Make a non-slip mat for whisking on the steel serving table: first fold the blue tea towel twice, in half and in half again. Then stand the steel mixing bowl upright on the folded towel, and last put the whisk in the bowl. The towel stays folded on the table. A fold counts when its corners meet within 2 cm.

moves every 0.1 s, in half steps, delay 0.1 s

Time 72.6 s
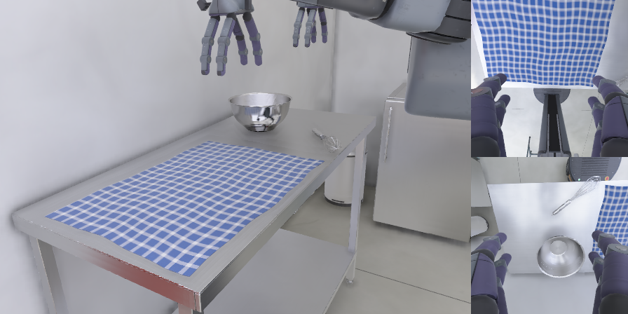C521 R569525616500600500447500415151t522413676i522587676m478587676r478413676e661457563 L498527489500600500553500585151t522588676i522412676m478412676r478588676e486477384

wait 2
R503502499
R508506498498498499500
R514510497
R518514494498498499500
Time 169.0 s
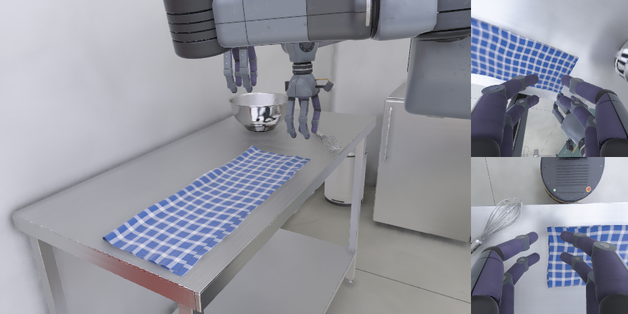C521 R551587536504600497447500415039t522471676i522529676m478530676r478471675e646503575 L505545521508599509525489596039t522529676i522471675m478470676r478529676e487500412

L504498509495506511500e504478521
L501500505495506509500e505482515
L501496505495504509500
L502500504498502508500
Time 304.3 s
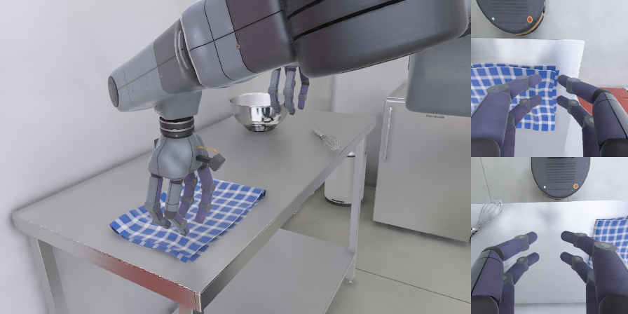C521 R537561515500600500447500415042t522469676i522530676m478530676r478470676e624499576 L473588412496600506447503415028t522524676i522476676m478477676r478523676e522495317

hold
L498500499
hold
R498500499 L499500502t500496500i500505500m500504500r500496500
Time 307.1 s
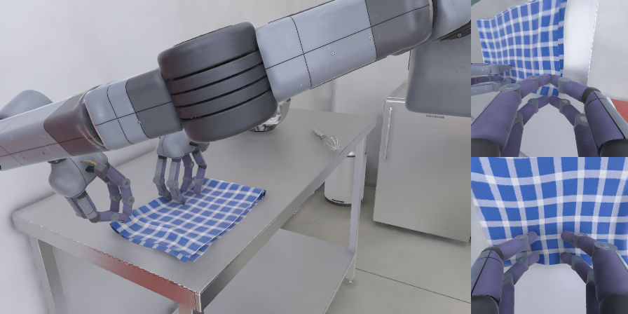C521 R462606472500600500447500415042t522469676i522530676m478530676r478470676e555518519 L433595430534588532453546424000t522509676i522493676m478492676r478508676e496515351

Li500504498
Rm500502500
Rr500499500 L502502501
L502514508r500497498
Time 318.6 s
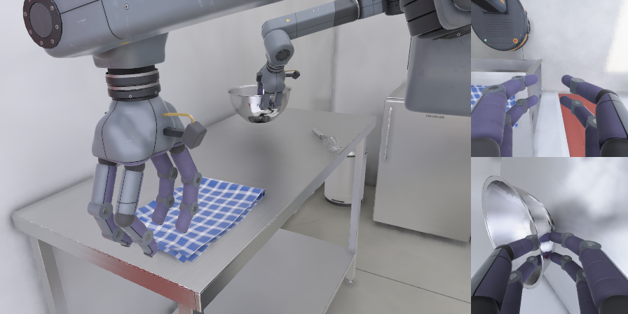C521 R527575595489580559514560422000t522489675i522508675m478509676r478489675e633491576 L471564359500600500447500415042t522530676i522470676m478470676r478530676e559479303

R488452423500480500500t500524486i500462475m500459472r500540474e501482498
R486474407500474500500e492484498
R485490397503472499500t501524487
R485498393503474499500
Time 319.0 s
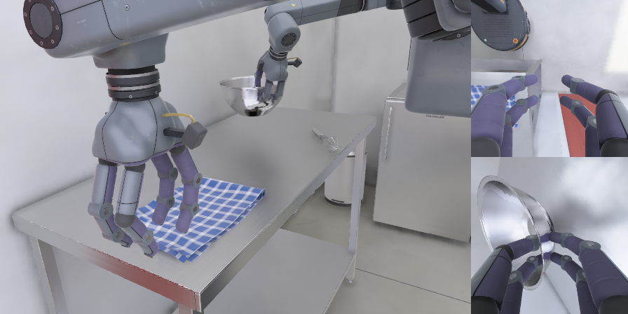C521 R523566575479581555529559425000t522489674i522508675m478509676r478490675e633487576 L471564359500600500447500415042t522530676i522470676m478470676r478530676e559480303

R486498396502474501500
R485498397502472501500
R484498395502472501500e464490497
R484498395502474501500e452488494
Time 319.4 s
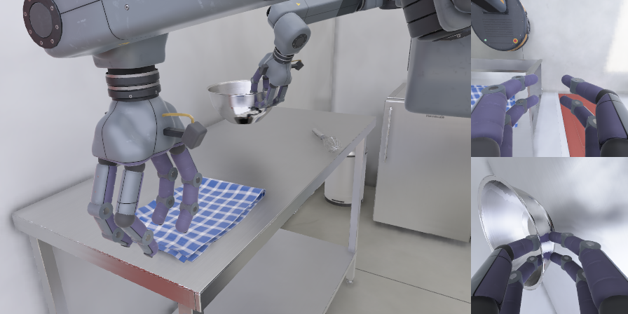C521 R520566554470581550542559431000t522489674i522508675m478509675r478490675e628487576 L471564359500600500447500415042t522531676i522470676m478470676r478530676e559480303

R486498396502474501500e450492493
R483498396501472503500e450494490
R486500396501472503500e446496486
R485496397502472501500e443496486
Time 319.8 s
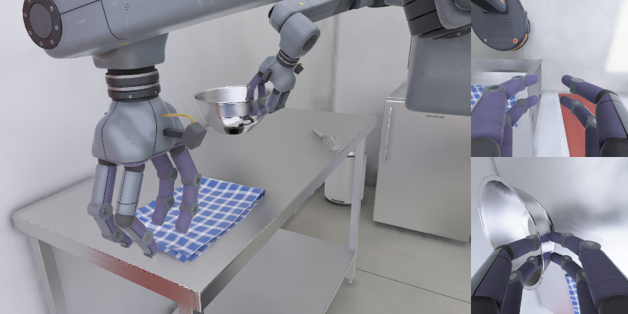C521 R515566527458581542557559443000t522489674i522508675m478509675r478490675e614484573 L471564359500600500447500415042t522531676i522470676m478470676r478530676e559480303

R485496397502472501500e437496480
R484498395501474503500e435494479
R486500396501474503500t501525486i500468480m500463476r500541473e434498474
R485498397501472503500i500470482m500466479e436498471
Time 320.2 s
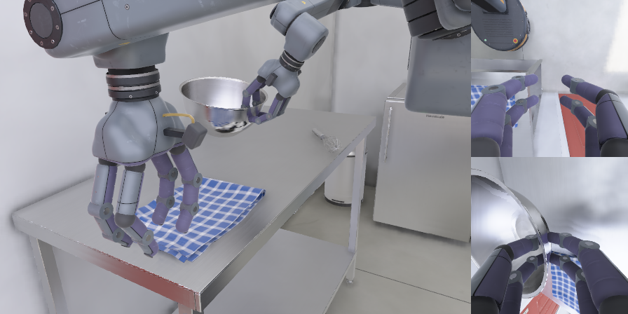C521 R511566504451581533568559456000t522487675i522504673m478505673r478489676e599484568 L471564359500600500447500415042t522530676i522470676m478470676r478530676e559479303

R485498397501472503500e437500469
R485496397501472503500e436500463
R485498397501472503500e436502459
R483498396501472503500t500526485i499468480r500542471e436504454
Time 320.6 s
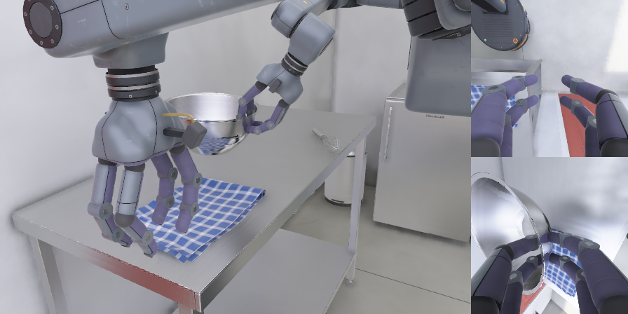C521 R508566483446581523575559469000t522488675i522505673m478505673r478489676e588484562 L471564359500600500447500415042t522530676i522470676m478470676r478530676e559479303

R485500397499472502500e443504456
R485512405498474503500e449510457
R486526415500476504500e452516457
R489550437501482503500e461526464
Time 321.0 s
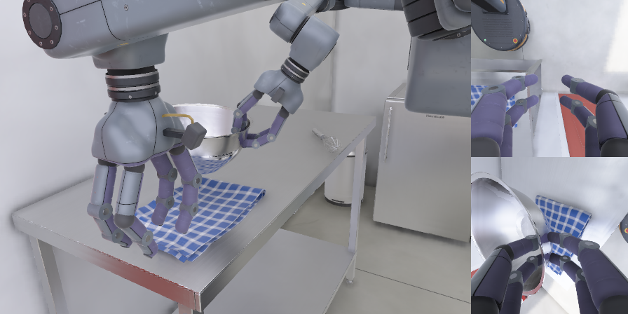C521 R504568461443581511580558485000t521488675i522504673m478506673r478489676e574485552 L471564359500600500447500415042t522530676i522470676m478470676r478530676e559479303

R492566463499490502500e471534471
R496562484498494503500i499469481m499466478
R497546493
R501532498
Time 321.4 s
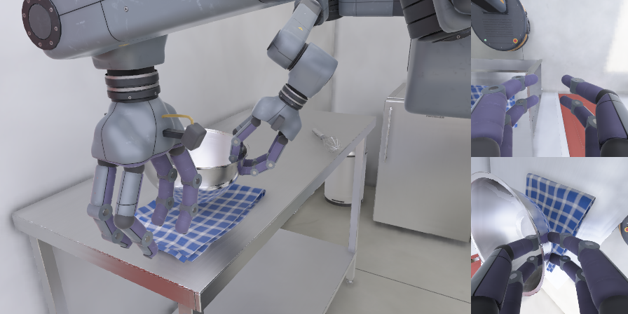C521 R502581453442581507581558491000t521488675i522504673m478506674r478490676e567492545 L471564359500600500447500415042t522530676i522470676m478470676r478530676e559480303

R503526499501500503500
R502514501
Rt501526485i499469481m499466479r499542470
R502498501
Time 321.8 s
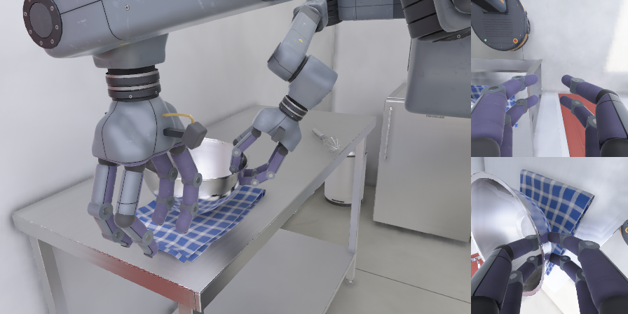C521 R502586452442581507581558491000t521488675i522505673m478506674r478490676e566495544 L471564359500600500447500415042t522531676i522470676m478470676r478530676e559480303

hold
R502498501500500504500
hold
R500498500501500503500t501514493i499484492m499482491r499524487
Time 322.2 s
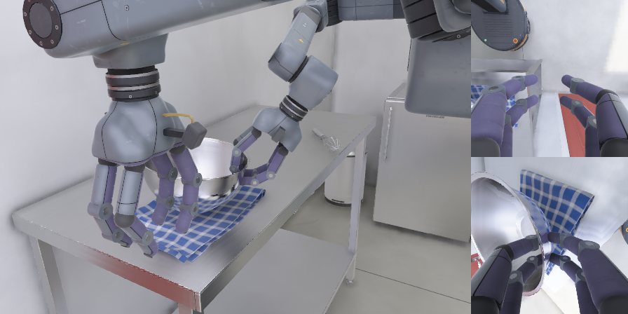C521 R502586453441581507580559491000t521488675i522505673m478506674r478490675e566495544 L471564359500600500447500415042t522530676i522470676m478470676r478530676e559480303

Rt499500500i500499500m500499500r500501500
Rt500499500i500501500m500501500r500499500
Rt500498499i500503500m500503500r500498499
Rt501498499i500503500m500504500r500498499
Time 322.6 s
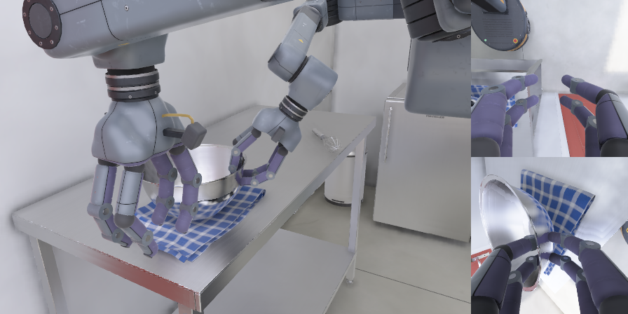C521 R502586452441581507580559491003t521485676i522507674m478507674r478486677e566495544 L471564359500600500447500415042t522531676i522470676m478470676r478530676e559480303

Rt501493499i500512500m500511500r500492499
R502500501500500500500t501486501i500521501m500519501r500485500
Rt500490501i500523501r500488500
Ri500514501m500510501
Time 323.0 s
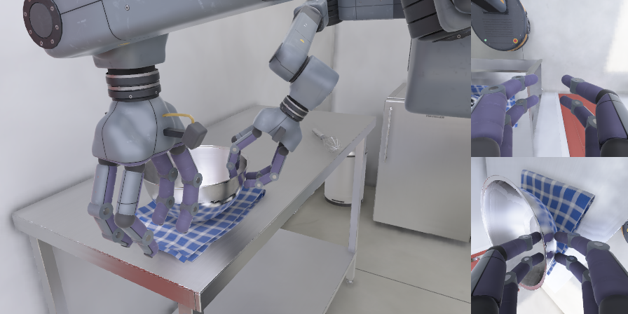C521 R502586453441580507580559491034t522473676i522526675m478524675r478474676e566495544 L471564359500600500447500415042t522530676i522470676m478470676r478530676e559480303

Ri500503501m500503501
Ri500497501
hold
Ri500498500
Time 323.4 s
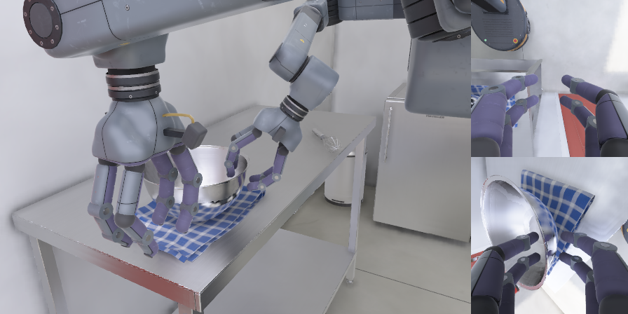C521 R502586453441580507580559491038t522472676i522529676m478528676r478472676e566495544 L471564359500600500447500415042t522530676i522470676m478470676r478530676e559480303

hold
hold
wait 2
R500502500
hold
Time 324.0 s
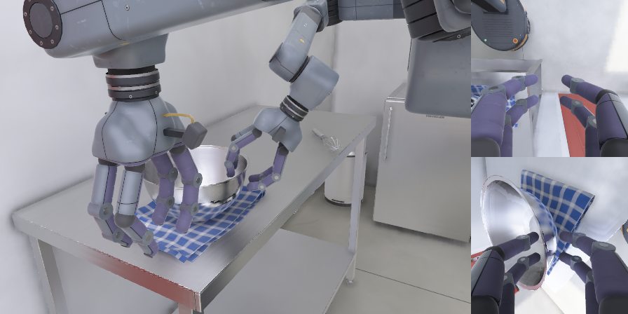C521 R502586453441580507580559491037t522472676i522528676m478527676r478472676e566495544 L471564359500600500447500415042t522530676i522470676m478470676r478530676e559480303

hold
hold
R512472500t500498500i500502500m500502500r500498500
R522442499e508470510
R529426499e512458512
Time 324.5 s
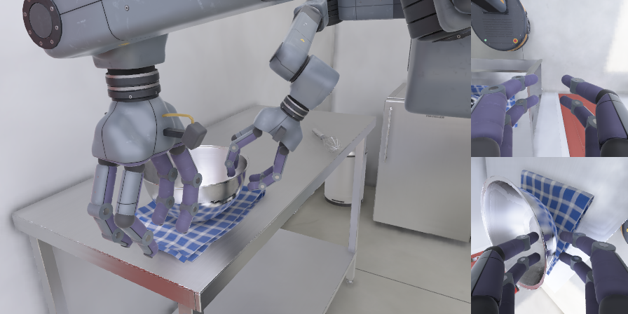C521 R503584452441580507580559491037t522472676i522528676m478528676r478472676e567494545 L471564359500600500447500415042t522531676i522470676m478470676r478530676e559480303

R532424505e519458519
R539440533500500496500e543466545
R542460565499498490500e572472567
R544480590498498487500e593480575
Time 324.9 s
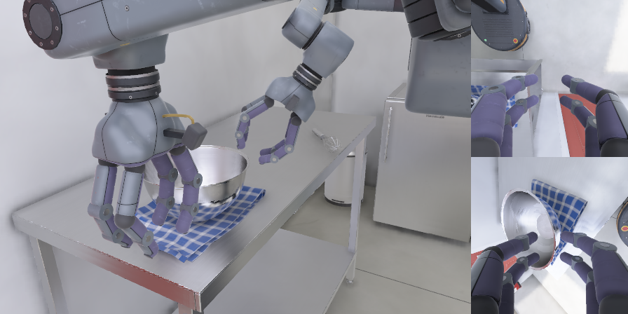C521 R510569455442581507581559491040t522470676i522530676m478529676r478470676e572486550 L471564359500600500447501415042t522531676i522470676m478470676r478530676e559479303

R546492601498498487500e611490579
R545498602498496487500e622494572
R545500600498496487500e629500562
R545498600499498486500e630504548
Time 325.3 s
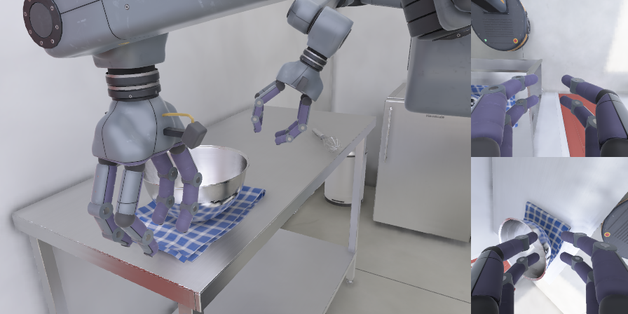C521 R522566479450587503586550493040t522470676i522530676m478529676r478470676e604483570 L471564359500600500447500415042t522530676i522470676m478470676r478530676e559479303

R545498600499498486500e633506536
R544498601498498487500e634512523
R544498601498498487500e633514513
R545500600498496487500
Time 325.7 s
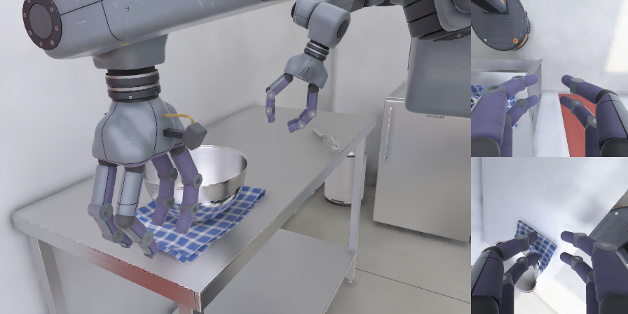C521 R531566498457590502590543494040t522470676i522530676m478529676r478470676e627485575 L471564359500600500447501415042t522531676i522470676m478470676r478530676e559480303

R545500600499496486500
R545498600499498486500
R542498600499498486500
R542500600499498486500
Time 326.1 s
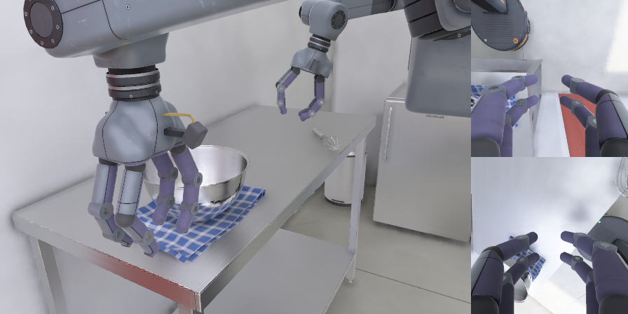C521 R543565523468595499595532496040t522470676i522530676m478529676r478470676e659491573 L471564359500600500447500415042t522530676i522470676m478470676r478530676e559480303

R542500600498496487500 L500500500
R542502600500496488500
R545508600501498487500
R543514599499498486500
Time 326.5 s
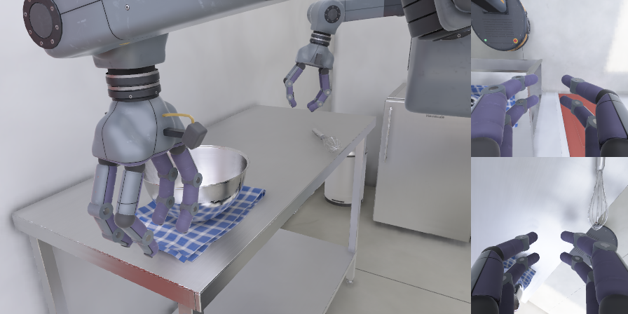C521 R551566542475597497597525498040t522470676i522530676m478529676r478470676e671494568 L471564359500600500447500415042t522531676i522470676m478470676r478530676e559480303

R541520598499496486500
R542528596499496486500
R541532595499498486500
R539536594499498486500
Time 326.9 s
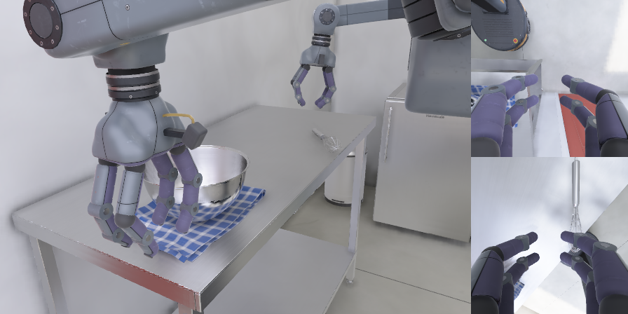C521 R563571567487599495599513500040t522470676i522530676m478529676r478470676e677496565 L471564359500600500447500415042t522530676i522470676m478470676r478530676e559480303

R540538592500498488500
R540538588500498488500
R536534580500496488500
R524524557501498491500
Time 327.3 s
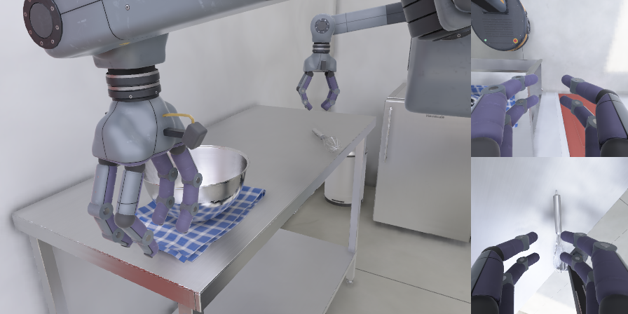C521 R571578584496600494600505502040t522470676i522530676m478529676r478470676e676496566 L471564359500600500447500415042t522530676i522470676m478470676r478530676e559480303

R513514533
R506506513501500498500
hold
hold
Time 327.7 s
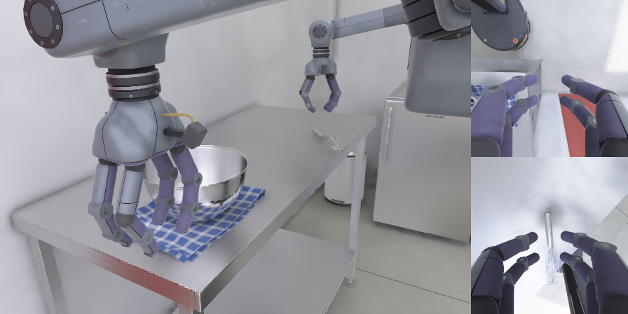C521 R575582593500600493600500503040t522470676i522530676m478529676r478470676e674496567 L471564359500600500447500415042t522530676i522470676m478470676r478530676e559480303

hold
R499524502502498501500
R499548502500496500500
R500558500500494500500
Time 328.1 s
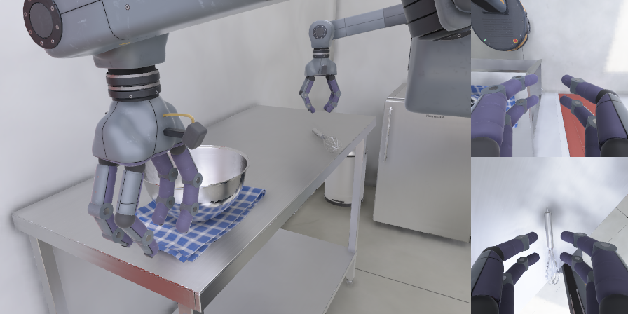C521 R575584593500600494600500503040t522470676i522530676m478529676r478470676e674496567 L471564359500600500447500415042t522530676i522470676m478470676r478530676e559480303

R498558499500494500500
R498560499500494500500
R498558499502494501500
R500548500502496501500
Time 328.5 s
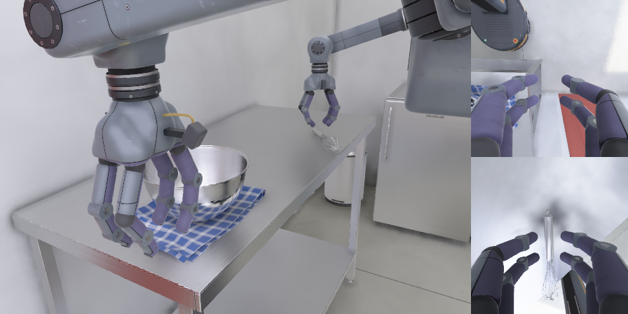C521 R575599593501600493600500509040t522470676i522530676m478529676r478470676e669498569 L471564359500600500447500415042t522530676i522470676m478470676r478530676e559480303

R500536500
R501520498500498500500
R501506498
hold
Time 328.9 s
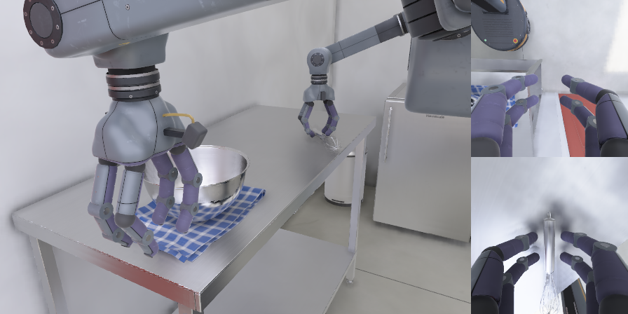C521 R575606593501600493599500511040t522470676i522530676m478529676r478470676e668498570 L471564359500600500447500415042t522530676i522470676m478470676r478530676e559480303

Rt500504500i500495500m500496500r500504500
Rt500505500m500495500r500505500
Rt500505500i500495500m500495500r500505500
Rt500505500i500495500m500495500r500505500
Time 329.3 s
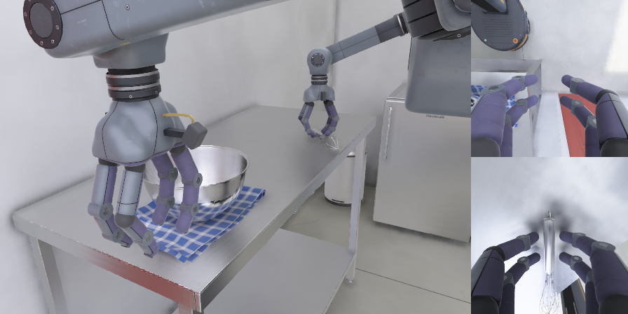C521 R575606593501600494599500511034t522473676i522527676m478527676r478473676e668498570 L471564359500600500447500415042t522530676i522470676m478470676r478530676e559480303

Rt500505500i500495500m500495500r500505500
Rt500505500i500495500m500495500r500505500
Rt500505500i500495500m500495500r500505500
Rt500505500i500495500m500495500r500505500
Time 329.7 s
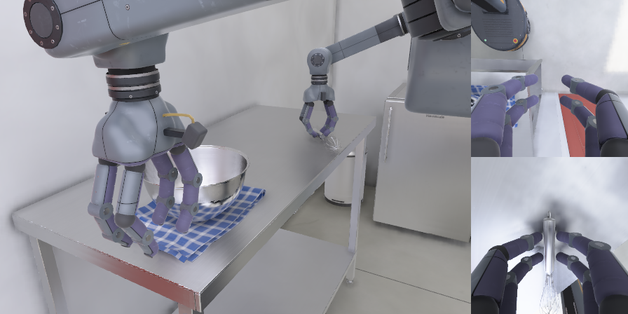C521 R575606593501600494599500511021t522480676i522520676m478520676r478480676e668498570 L471564359500600500447500415042t522530676i522470676m478470676r478530676e559480303

Rt500505500i500494500m500495500r500505500
Rt500501499i500497499m500498499r500502499
Rt500505498i500492497m500493497r500507497
Rt500509496i500486494m500487495r500513495
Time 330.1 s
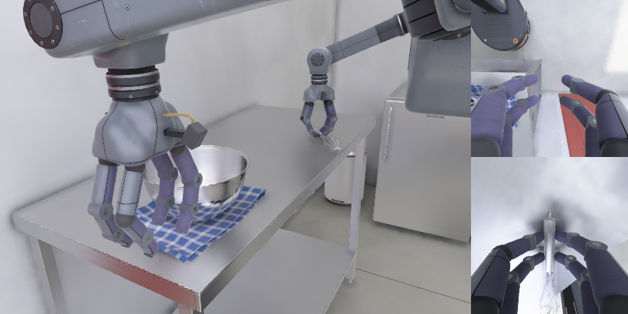C521 R575606593501600494599500511017t522482676i522518676m478518676r478482676e668498570 L471564359500600500447500415042t522530676i522470676m478470676r478530676e559480303

Rt500511495i500484493m500485494r500515494
hold
R500500500
Rt500510496
Ri500485494
R500494500
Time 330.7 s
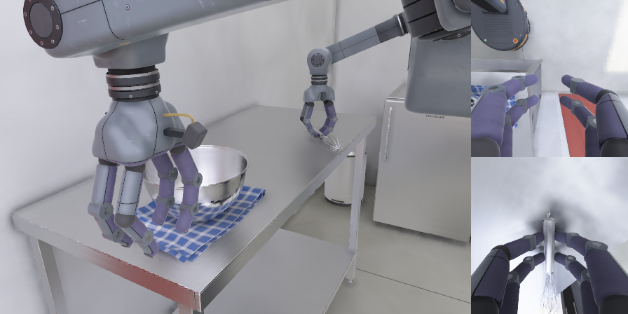C521 R575606593501600494599500511015t522483675i522517676m478517675r478483676e668498570 L471564359500600500447500415042t522531676i522470676m478470676r478530676e559480303

R497472498
R492444493
R488418488
R488400486
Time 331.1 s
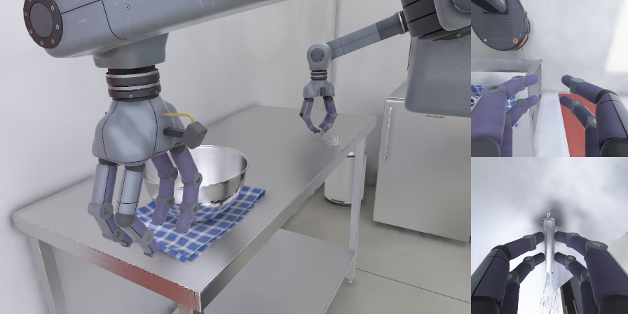C521 R574600592501600494599500511015t522483675i522517676m478517676r478483676e669498569 L471564359500600500447500415042t522530676i522470676m478470676r478530676e559480303

R487394483
R481396481
R471406471500500500500
R459416459503500499500
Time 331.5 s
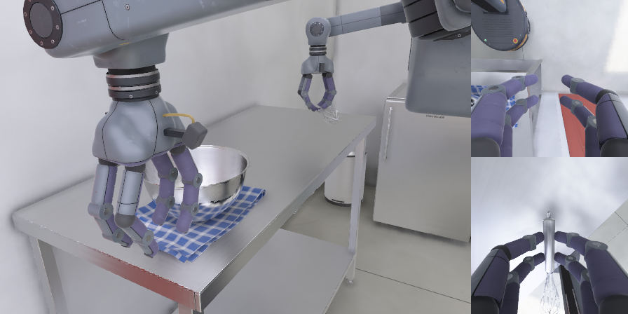C521 R571577589500600494599500511015t522483675i522517676m478517676r478483676e672496568 L471564359500600500447500415042t522530676i522470676m478470676r478530676e559480303

R445434443505500499500
R434452432507500500500e448484520 Le500502500
R431470425509500501500
R427480423511500502500
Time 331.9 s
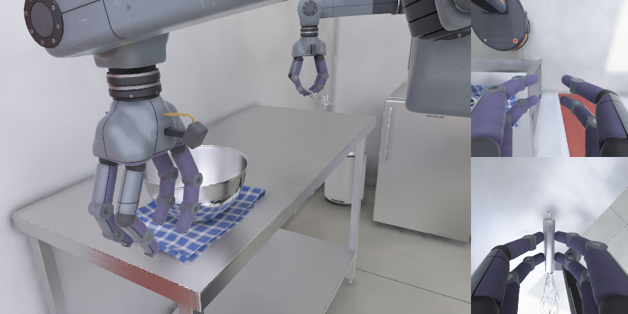C521 R557561575500600500599500510015t522483675i522517676m478517676r478483676e661492572 L471564359500600500447500415042t522530676i522470676m478470676r478530676e559480303

R427488423509500501500
R427486423509500501500
R427486423509500501500e413482513
R427486423508500502500e405480506
